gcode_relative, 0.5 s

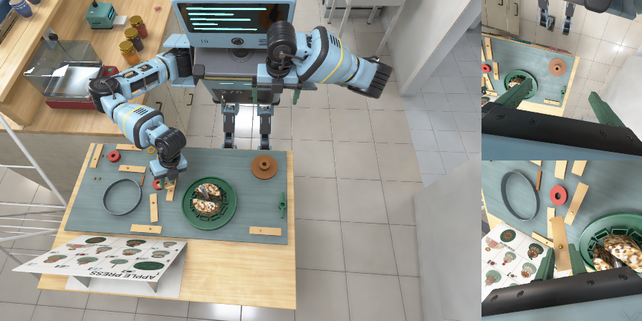R 554 -240 172, 27 -27 -93, -53 76 -37, 27. L 344 123 395, 0 0 -100, 0 100 0, 110. Base. Camera 893 87 1051, -45 -7 -89, -8 100 -4

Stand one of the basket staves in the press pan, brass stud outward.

T1 G91 G1 X-54.9 Y113.1 Z2.4 A21.3 B-15.7 C-23.6 S0.0
